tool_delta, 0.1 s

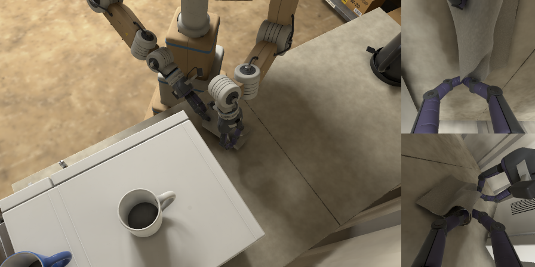R 69 898 499, 66 41 -63, -22 -70 -68, 0, tips 0 -6 147, 0 10 148. L 155 904 414, 24 96 -17, 69 -5 72, 0, tips 0 -3 143, 0 -18 145. Camera 1837, 5 90 44, 100 -5 0

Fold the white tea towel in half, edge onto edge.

R496499501500500503500t500527483i500460474 L500499502t500482489i500530486
